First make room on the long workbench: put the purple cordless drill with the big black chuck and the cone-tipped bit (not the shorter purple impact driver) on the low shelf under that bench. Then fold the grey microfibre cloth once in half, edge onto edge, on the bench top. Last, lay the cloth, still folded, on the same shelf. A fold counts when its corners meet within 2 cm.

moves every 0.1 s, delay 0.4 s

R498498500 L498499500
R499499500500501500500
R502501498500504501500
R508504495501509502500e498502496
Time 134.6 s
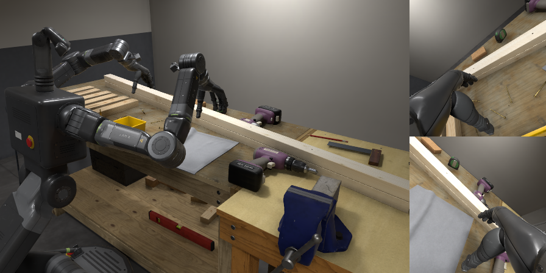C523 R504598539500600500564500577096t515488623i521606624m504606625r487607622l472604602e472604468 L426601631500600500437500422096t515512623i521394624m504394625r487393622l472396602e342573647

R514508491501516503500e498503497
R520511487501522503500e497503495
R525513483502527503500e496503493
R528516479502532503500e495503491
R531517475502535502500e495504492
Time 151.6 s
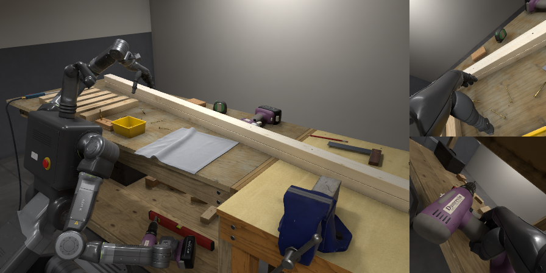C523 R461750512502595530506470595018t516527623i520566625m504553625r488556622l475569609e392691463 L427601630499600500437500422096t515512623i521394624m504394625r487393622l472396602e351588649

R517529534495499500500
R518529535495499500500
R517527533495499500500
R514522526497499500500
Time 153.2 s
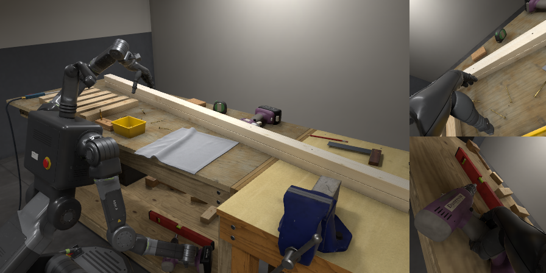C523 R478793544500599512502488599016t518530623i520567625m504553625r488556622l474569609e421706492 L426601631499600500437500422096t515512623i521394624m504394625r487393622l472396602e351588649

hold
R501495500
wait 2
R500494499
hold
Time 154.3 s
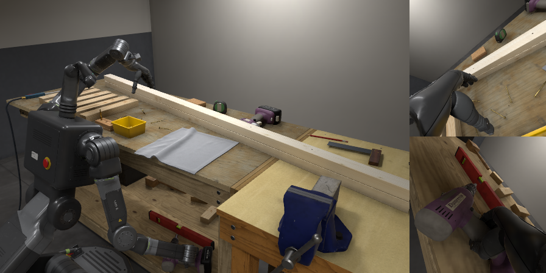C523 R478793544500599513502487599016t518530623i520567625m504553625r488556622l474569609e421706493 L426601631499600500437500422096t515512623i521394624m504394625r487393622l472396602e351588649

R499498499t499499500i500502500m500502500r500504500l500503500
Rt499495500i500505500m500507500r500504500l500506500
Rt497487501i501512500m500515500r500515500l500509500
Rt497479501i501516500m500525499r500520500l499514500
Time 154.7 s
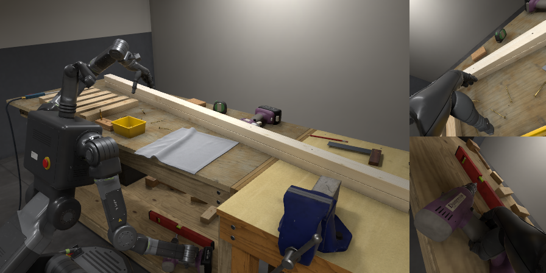C523 R479793544501599512502488599021t518527623i520570625m504555626r488557622l474570609e422706493 L426601631499600500437500422096t515512623i521394624m504394625r487393622l472396602e351589649

Rt498480501i501515500m500519500r500524500l499515499
Rt498482500i500507500m500515500l499508500
Rt498486499i500501500m500508500
Rt498489499i500498500
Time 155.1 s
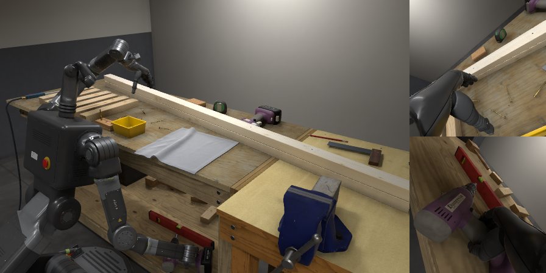C523 R479793544501599513502487599038t517519624i520578625m504566626r488567622l474578609e421706493 L426601631499600500437500422096t515512623i521394624m504394625r487393622l472396602e351589649

Rt499491499i500498500
hold
Rt499495500
Rt499497500
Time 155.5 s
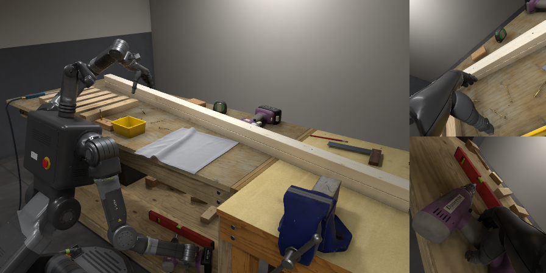C523 R479792545501599513502487599069t515503624i521588625m504585626r488587622l472590609e421706493 L426601631499600500437499422096t515512623i521394624m504394625r487393622l472396602e351589649

Rt500498500
Rt500499500
Rt500499500
Rt500500499
Rt500501500
Rt500501500
Rt500502500
Rt500502500
Rt500503500
hold
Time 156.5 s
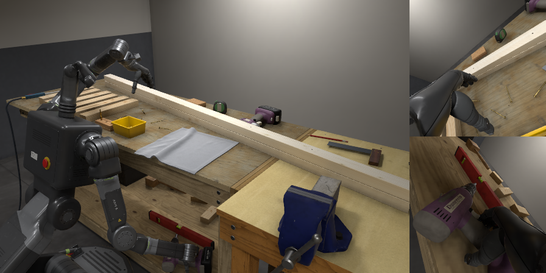C523 R479792544501599512502488599070t515502624i521587625m504586625r488587622l472589609e421706493 L426601631499600500437500422096t515512623i521394624m504394625r487393622l472396602e351589649

Rt501504501
hold
Rt501504501
Rt501505501
hold
Rt501506500
R498500500
R498493499
R498483497t500504500
R499471495t499500500
R498465492
R494462487502500500500
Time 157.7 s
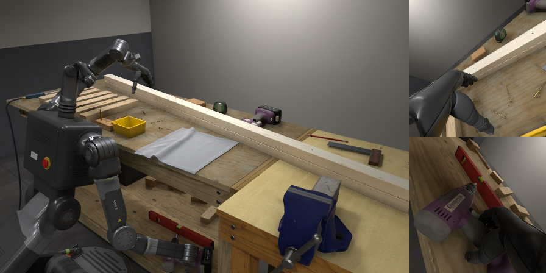C523 R479792544501599512502488599065t516507624i521587625m504586625r488587622l472589609e421706492 L426601631499600500437499422096t515512623i521394624m504394625r487393622l472396602e351589649

R489462480503500501500e480491474
R484461473505501500500
R479461468507501500500
R477462464507501500500
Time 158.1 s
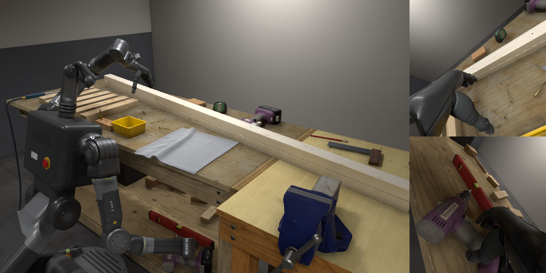C523 R478778541501599513502487599065t515507624i521587625m504587625r488587622l472589609e416703483 L426601630499600500437500422096t515512623i521394624m504394625r487393622l472396602e351588649

R477461463507501500500
R478460462507501500500
R479460462507501500500
R483460462506502500500
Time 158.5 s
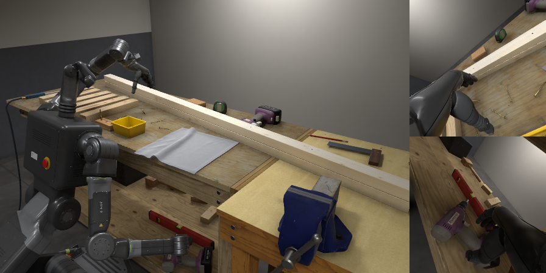C523 R470762528502598521503479598065t515507624i521587625m504587625r488587622l472589609e404697470 L426601630499600500437500422096t515512623i521394624m504394625r487393622l472396602e351588649

R484460461506502500500t500502500i500498500m500498500r499498500l500499500
R486460460506502500500t500505500l500498500e479473480
R487462460506502500500t500502500l500500499e484470478
R489471463506502500500t500506500i500494500m500493500r500494500l500495500e486476484
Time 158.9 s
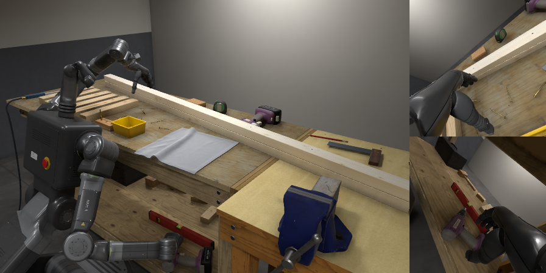C523 R462745513503595530505470595065t515507624i521587625m504587625r488587622l472589609e391688460 L426601631499600500437500422096t515512623i521394624m504394625r487393622l472396602e351589649

R492481468506502499500i500489500m500490500r500490500l500490500e489485492
R495491481i500495500m500495500r500495500l500494500e494494498
R498497493t500504500i500495500m500495500r500495500l500496500
Rt500504500l500498500
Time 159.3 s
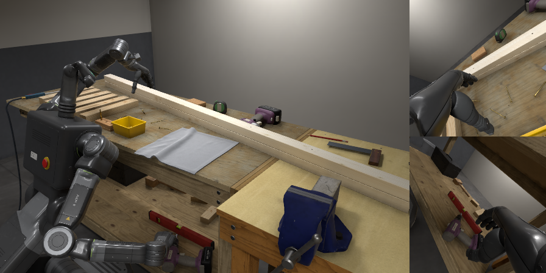C523 R456730497504593538508462592059t515511624i521584625m504584625r487584622l473587609e383677452 L426601630499600500437500422096t515512623i521394624m504394625r487393622l472396602e351589649

R500499500t500504500
Rt500504500i500497500m500498500
Rt500501500i500499500m500499500
R500498500t500501500 L499500501
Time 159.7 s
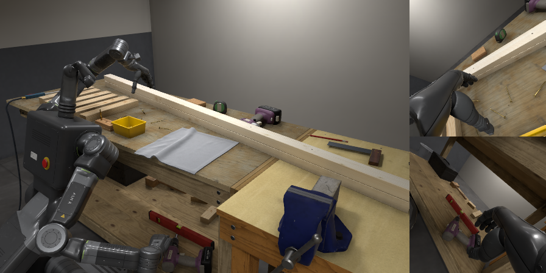C523 R455728493505591541508459591045t515516624i521576626m504575625r487576622l472579609e381675451 L426601630499600500437500422096t515512623i521394624m504394625r487393622l472396602e351589649

R500496500m500501500
R500494501e500499501 Le498497500
R499492501e499498502 L499500500e497495500
R499491500e499496502 Le496494500
R499490500e500495500 Le497496501
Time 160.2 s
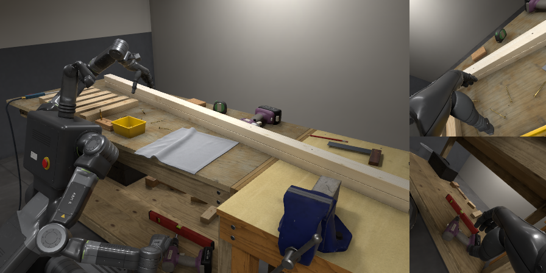C523 R455727493505591540508459591040t515519624i521574625m504574625r487575622l472577609e381675451 L426601631499600500437500422096t515512623i521394624m504394625r487393622l472396602e351589649

R499488501e500493500 Le496494500
R499486500e500491499 Le495493500
R500485500e500489499 L499500501e494491499
R499484500e500488498 Le494492500
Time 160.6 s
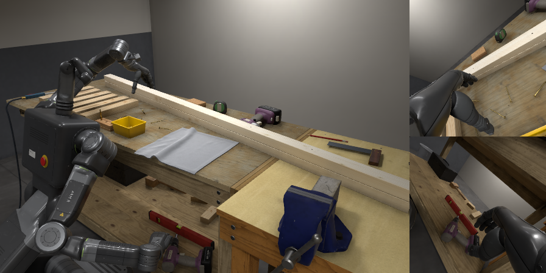C523 R456725493506591541508459591041t515519624i521574625m504575625r487575622l472577609e381674452 L426601630500600500437500422096t515512623i521394624m504394625r487393622l472396602e350587649

R499482501501500500500e500487498 Le494490499
R499480500e500486498 Le494489499
R500479500e500484498 Le494488498
R500479500e500483498 Le494488498
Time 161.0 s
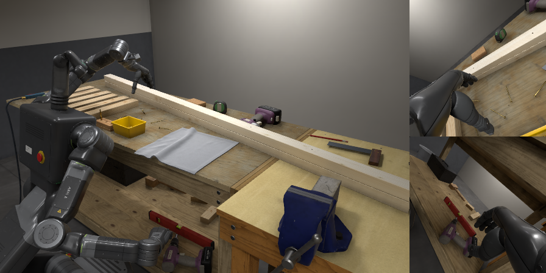C523 R456718493505591541508459591041t515519624i521574625m504575625r487575622l472577609e380669451 L426601630500600500437500422096t515512623i521394624m504394625r487393622l472396602e347583649

R500478500e500482498 Le494488498
R500477500e499482498 Le494488498
R499476501e499481497 Le494487498
R499476501e499481497 Le495488498
